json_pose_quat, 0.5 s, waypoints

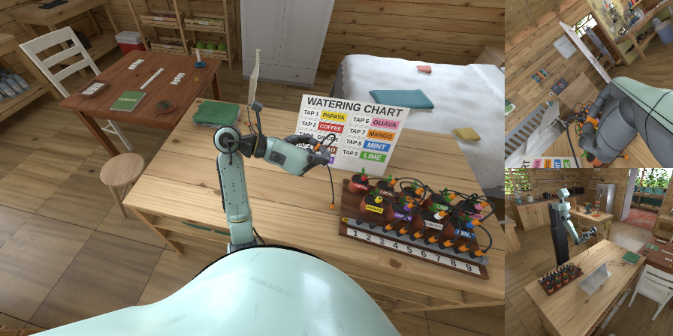R 532 -74 1160, 67 -71 -24, -73 -69 1, 1, tips 23 41 129, 25 68 130, 8 54 76, -14 51 68. Base. Camera 103 18 1575, 59 15 -79, 25 -97 0
{"arm": {"position": [0.532, -0.074, 1.160], "rotation": [0.246, 0.724, -0.309, 0.566], "gripper": 0.001, "thumb": [0.023, 0.041, 0.129], "index": [0.025, 0.068, 0.130], "middle": [0.008, 0.054, 0.076], "ring": [-0.014, 0.051, 0.068]}, "base": [0.000, 0.000, 0.000]}

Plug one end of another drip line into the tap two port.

{"arm": {"position": [0.568, -0.086, 1.103], "rotation": [0.246, 0.720, -0.307, 0.571], "gripper": 0.000, "thumb": [0.025, 0.053, 0.123], "index": [0.027, 0.058, 0.125], "middle": [0.008, 0.053, 0.077]}}
